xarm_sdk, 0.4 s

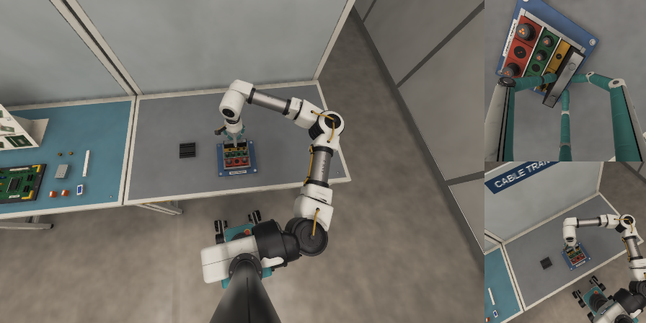R 539 -83 101, 3 -1 -100, 99 -12 3, 27, tips 0 -24 199, 16 9 199, -15 9 199. Base. Camera 96 -20 944, 35 -8 -93, -23 -97 0
arm.set_servo_cartesian([539.2, -83.2, 100.9, 178.2, 0.3, 82.8])
arm.set_gripper_position(132)
arm.move_thumb(0.0, -23.6, 199.1)
arm.move_index(16.2, 9.0, 198.7)
arm.move_middle(-15.2, 9.1, 198.7)
base.move(0.0, 0.0, 0.0)

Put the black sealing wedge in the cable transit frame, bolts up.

arm.set_servo_cartesian([536.2, -82.7, 92.8, 178.3, 0.3, 82.8])
arm.set_gripper_position(57)
arm.move_thumb(0.0, -15.3, 196.8)
arm.move_index(15.7, 3.7, 197.7)
arm.move_middle(-14.1, 3.6, 197.7)
base.move(0.0, 0.1, 0.0)
